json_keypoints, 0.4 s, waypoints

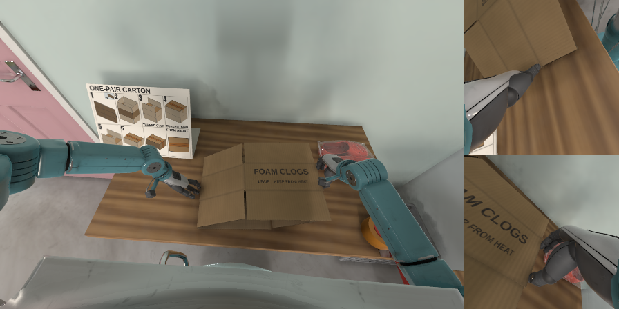R 461 -291 914, 0 -1 -100, 100 -3 0, 59, tips 11 10 124, 19 85 125, 4 85 125. L 386 251 835, -18 40 -90, -37 82 44, 26, tips 56 -104 75, 26 -139 103, 5 -150 100. Base. Head 4 54. Camera 99 5 1515, 59 4 -81, 7 -100 0
{"right": {"points": [461.4, -290.1, 1033.8, 421.6, -289.7, 913.8, 500.9, -292.1, 913.7], "thumb": [11.3, 10.4, 124.5], "index": [19.4, 84.7, 125.1], "middle": [4.1, 84.9, 125.2]}, "left": {"points": [407.3, 203.2, 943.2, 377.8, 269.7, 845.1, 394.8, 232.3, 825.2], "thumb": [56.0, -103.6, 74.6], "index": [25.9, -138.9, 102.5], "middle": [4.6, -149.7, 100.5]}, "base": [0.0, 0.0, 0.000], "head": [0.070, 0.942]}

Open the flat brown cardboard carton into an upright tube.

{"right": {"points": [457.9, -232.2, 1091.2, 417.4, -231.0, 971.4, 497.4, -233.0, 971.0], "thumb": [15.4, 10.2, 124.1], "index": [20.6, 83.9, 125.4], "middle": [4.1, 84.4, 125.3]}, "left": {"points": [406.7, 197.6, 945.4, 377.2, 266.5, 847.9, 396.2, 222.0, 825.4], "thumb": [55.9, -103.6, 74.6], "index": [27.1, -143.7, 96.5], "middle": [9.6, -162.7, 85.5]}, "head": [0.068, 0.943]}
